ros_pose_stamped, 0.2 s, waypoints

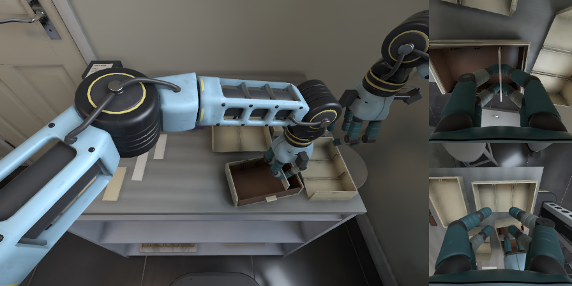R 437 -305 159, 0 0 -100, -100 0 0, 27, tips 18 -22 131, 19 22 131, -19 22 131, -19 -22 131. L 394 -174 67, 0 0 -100, 19 -98 0, 0, tips 19 6 131, 19 -7 131, -19 -6 131, -19 7 130. Base. Head 0 53. Camera 128 -3 531, 60 0 -80, 0 -100 0
right_pose: {position: {x: 0.4369, y: -0.3049, z: 0.1585}, orientation: {x: -0.708, y: 0.706, z: 0.002, w: 0.001}}
right_gripper: {position: 0.0272}
right_thumb: {thumb_x: 0.0185, thumb_y: -0.0219, thumb_z: 0.1308}
right_index: {index_x: 0.0186, index_y: 0.0215, index_z: 0.1306}
right_middle: {middle_x: -0.0186, middle_y: 0.0216, middle_z: 0.1310}
right_ring: {ring_x: -0.0186, ring_y: -0.0217, ring_z: 0.1310}
left_pose: {position: {x: 0.3941, y: -0.1741, z: 0.0665}, orientation: {x: -0.996, y: -0.094, z: -0.002, w: 0.001}}
left_gripper: {position: 0.0000}
left_thumb: {thumb_x: 0.0188, thumb_y: 0.0056, thumb_z: 0.1308}
left_index: {index_x: 0.0186, index_y: -0.0073, index_z: 0.1307}
left_middle: {middle_x: -0.0186, middle_y: -0.0058, middle_z: 0.1311}
left_ring: {ring_x: -0.0186, ring_y: 0.0073, ring_z: 0.1301}
base: {forward: 0.0000, left: 0.0000, turn_left: 0.000}
head: {pan: -0.001, tilt: 0.920}

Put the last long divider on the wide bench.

right_pose: {position: {x: 0.4370, y: -0.3048, z: 0.1586}, orientation: {x: -0.708, y: 0.706, z: 0.001, w: 0.000}}
right_gripper: {position: 0.0271}
right_thumb: {thumb_x: 0.0185, thumb_y: -0.0217, thumb_z: 0.1307}
right_index: {index_x: 0.0186, index_y: 0.0225, index_z: 0.1305}
right_middle: {middle_x: -0.0186, middle_y: 0.0221, middle_z: 0.1310}
right_ring: {ring_x: -0.0186, ring_y: -0.0218, ring_z: 0.1310}
left_pose: {position: {x: 0.3942, y: -0.1742, z: 0.0733}, orientation: {x: -0.996, y: -0.094, z: -0.002, w: 0.001}}
left_thumb: {thumb_x: 0.0187, thumb_y: -0.0077, thumb_z: 0.1242}
left_index: {index_x: 0.0186, index_y: 0.0118, index_z: 0.1203}
left_middle: {middle_x: -0.0186, middle_y: 0.0144, middle_z: 0.1203}
left_ring: {ring_x: -0.0186, ring_y: -0.0098, ring_z: 0.1210}
base: {forward: -0.0001, left: 0.0001, turn_left: 0.000}
